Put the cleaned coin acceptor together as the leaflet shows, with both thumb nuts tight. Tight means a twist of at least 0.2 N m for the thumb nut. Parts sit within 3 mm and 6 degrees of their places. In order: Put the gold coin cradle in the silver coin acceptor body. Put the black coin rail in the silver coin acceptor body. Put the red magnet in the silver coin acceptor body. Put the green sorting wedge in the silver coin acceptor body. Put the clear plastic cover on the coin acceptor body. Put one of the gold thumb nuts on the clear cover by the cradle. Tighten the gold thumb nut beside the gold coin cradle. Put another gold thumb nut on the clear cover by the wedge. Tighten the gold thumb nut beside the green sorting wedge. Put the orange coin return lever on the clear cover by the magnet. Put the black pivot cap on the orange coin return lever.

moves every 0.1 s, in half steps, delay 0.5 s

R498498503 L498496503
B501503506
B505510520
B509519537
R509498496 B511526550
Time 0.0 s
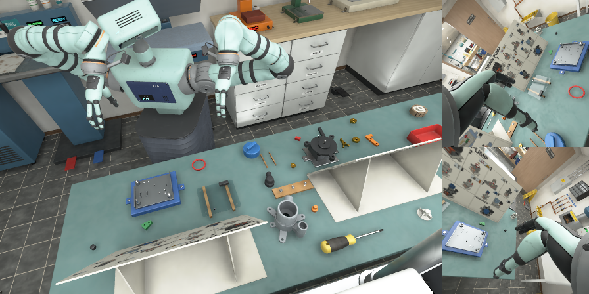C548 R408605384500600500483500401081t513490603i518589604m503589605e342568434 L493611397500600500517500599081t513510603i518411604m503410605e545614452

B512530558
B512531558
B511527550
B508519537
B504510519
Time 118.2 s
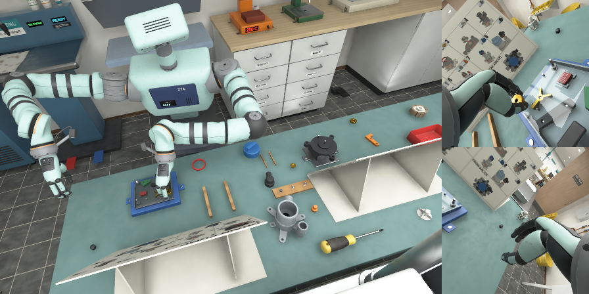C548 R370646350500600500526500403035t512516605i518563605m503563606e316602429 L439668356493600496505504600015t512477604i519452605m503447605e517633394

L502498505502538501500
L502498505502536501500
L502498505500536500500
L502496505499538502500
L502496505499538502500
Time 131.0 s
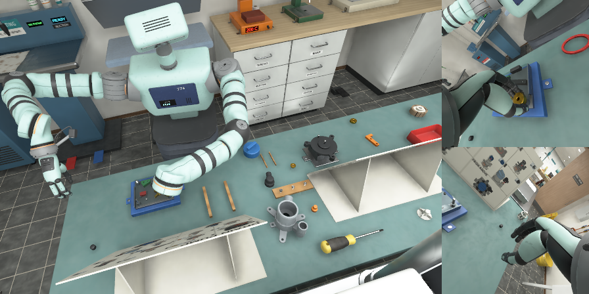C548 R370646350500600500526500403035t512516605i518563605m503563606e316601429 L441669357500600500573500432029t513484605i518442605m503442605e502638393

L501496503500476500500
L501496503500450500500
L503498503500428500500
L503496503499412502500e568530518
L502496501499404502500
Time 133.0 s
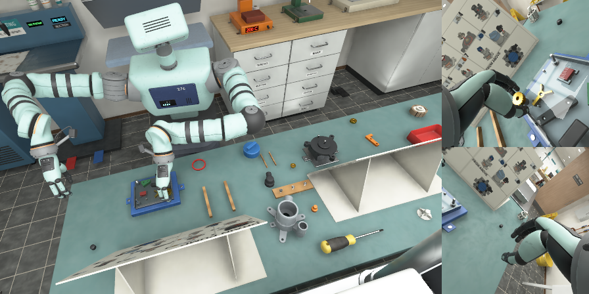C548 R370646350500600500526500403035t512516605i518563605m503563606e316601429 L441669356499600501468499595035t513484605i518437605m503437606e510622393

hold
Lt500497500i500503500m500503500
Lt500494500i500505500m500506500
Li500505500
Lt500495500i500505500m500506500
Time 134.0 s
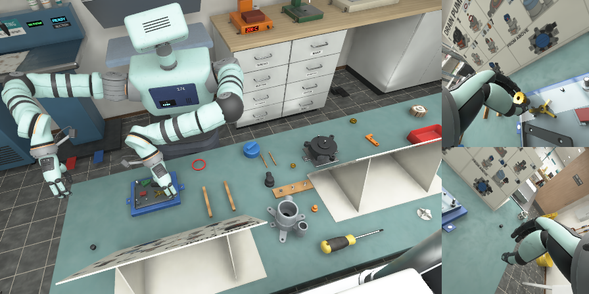C548 R370646350500600500526500403035t512516605i518563605m503563606e316601429 L441668356500600500434500575023t513479605i518443605m503444606e497612393

Lt501484496i500507497m501503498
L501496503500504500500t501482495i500510497m501505498
L502496501500522500500m500506497e520528497
L502496501500544500500t501489497i499508498m500505498
L501498503500564500500t502488497
L499498502500578500500
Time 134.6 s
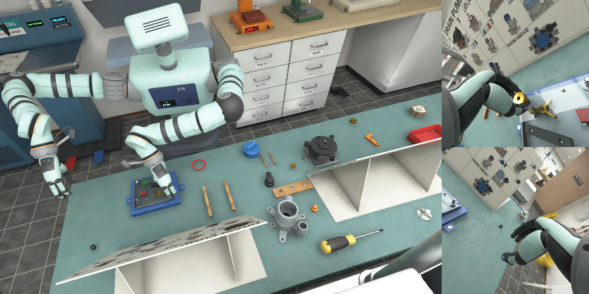C548 R370646350500600500526500403035t512516605i518563605m503563606e316601429 L441668356500600500434500575019t513479604i518446605m503448606e497612393

L499498502499584502500
L499498502499586502500t501486496i500510497m500505498
L499498502500588500500t501484496
L497498503500586500500i500511497m500505498
L499498504499586502500
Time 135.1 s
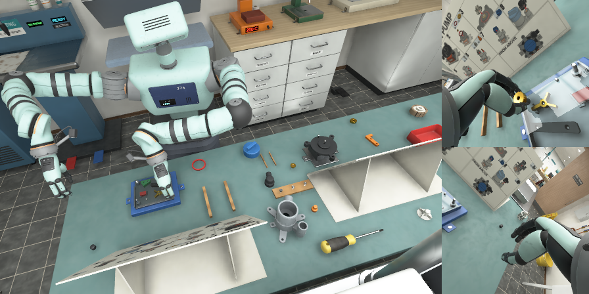C548 R370646350500600500526500403035t512516605i518563605m503563606e316601429 L441669356500600501468500595018t513478604i518446605m503448605e509623393

L499498504499586502500t502483495e526544511
L499498504500586500500
L499498504500588500500
L501498504500588500500
L501498504500586500500
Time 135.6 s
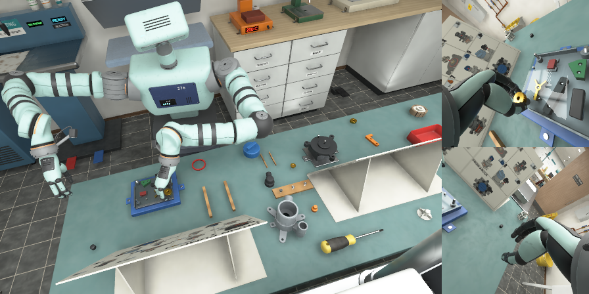C548 R370646350500600500526500403035t512516605i518563605m503563606e316601429 L441669356501600500548499588017t512478604i518447605m503449605e524637397

L501498504500586500500e453514488
L500498506500586500500
L502498507500586500500
L502498505499586497500
L502498505499574497500
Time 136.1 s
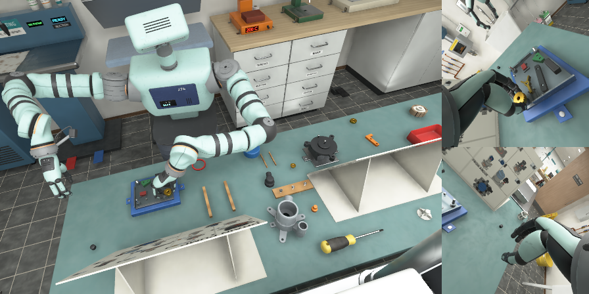C548 R370646350500600500526500403035t512516605i518563605m503563606e316602429 L441669356500600500597500525017t512478604i518447606m503449605e522643397

L502498505498556499500
L502498505498530499500
L502498505499510497500
hold
hold
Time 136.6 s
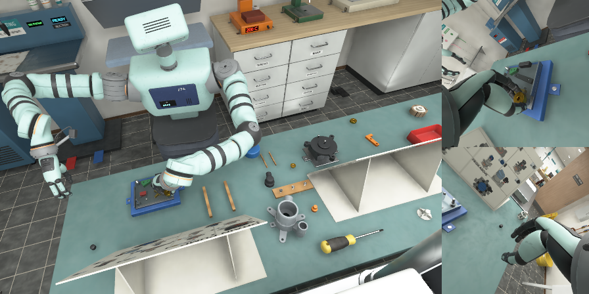C548 R370646350500600500526500403035t512516605i518563605m503563606e316602429 L441669356500600500585500447017t512478604i518447606m503449605e506640393

Lt502487497i499508497m501503499
Lt501496499i500503499m500501499
Lt500501500i500499500m500499500
Lt500501500i500498500
Lt500501500i500498500m500498500
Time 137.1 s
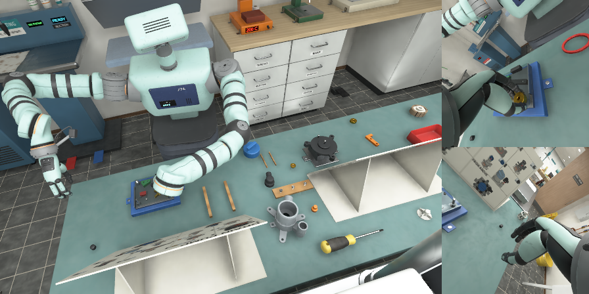C548 R370646350500600500526500403035t512516605i518563605m503563606e316602429 L441669356499600500573501432018t512478605i518447605m503449605e503639393

Lt500501500i500497500m500497500
Lt500505500i500493500m500492500
Lt500507500i500492500m500490500
Lt500504500
Lt501500500i499497500
L501496503500496500500
L501496503500476500500
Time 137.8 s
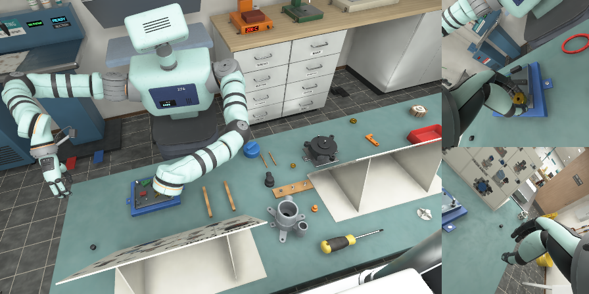C548 R370646350500600500526500403035t512516605i518563605m503563606e316602429 L441669357500600500573500432026t512482605i518443605m503445605e502639393

L503496503500450500500m501500500
L504496501500426500500
L504496501500412500500
L502498501499406502500
L500498500499404502500
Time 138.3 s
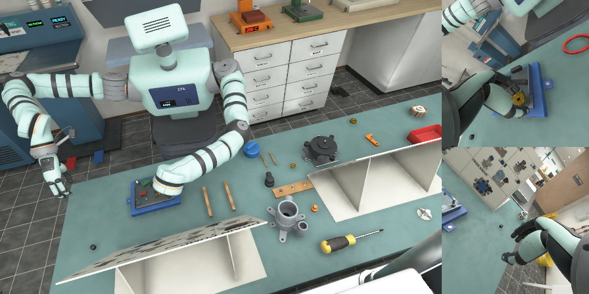C548 R370646350500600500526500403035t512516605i518563605m503563606e316602429 L441669357500600500578500438035t513485605i518437605m503437605e504639393

L499496502499402502500e542494513
L501496503499402502500
L502498501499404502500
L502496501499404502500
L501496503500404500500
